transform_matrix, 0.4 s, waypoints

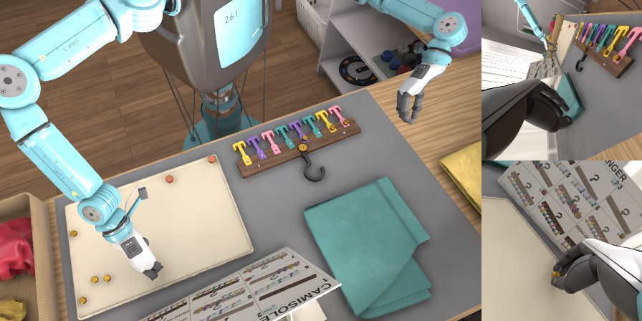R 335 -608 44, 0 0 -100, 95 -31 0, 8, tips 15 34 124, 24 58 125, 6 55 125. L 634 97 147, 44 -26 -86, 34 93 -10, 10, tips 15 -34 124, 21 -59 125, 4 -59 125. Base. Camera 651 -587 880, -34 35 -87, 77 63 -5
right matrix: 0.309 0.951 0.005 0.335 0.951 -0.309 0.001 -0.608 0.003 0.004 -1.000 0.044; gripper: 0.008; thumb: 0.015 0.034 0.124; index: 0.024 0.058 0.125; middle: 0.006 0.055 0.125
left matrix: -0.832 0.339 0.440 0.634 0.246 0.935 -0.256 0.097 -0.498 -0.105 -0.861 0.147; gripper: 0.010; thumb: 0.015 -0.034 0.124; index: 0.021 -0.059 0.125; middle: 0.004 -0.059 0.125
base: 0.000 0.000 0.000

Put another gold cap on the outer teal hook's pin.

right matrix: 0.309 0.951 0.003 0.343 0.951 -0.309 0.001 -0.555 0.002 0.003 -1.000 0.050; gripper: 0.000; thumb: 0.016 0.040 0.122; index: 0.023 0.054 0.124; middle: 0.006 0.053 0.124
left matrix: -0.832 0.339 0.439 0.635 0.246 0.935 -0.256 0.097 -0.497 -0.105 -0.861 0.147
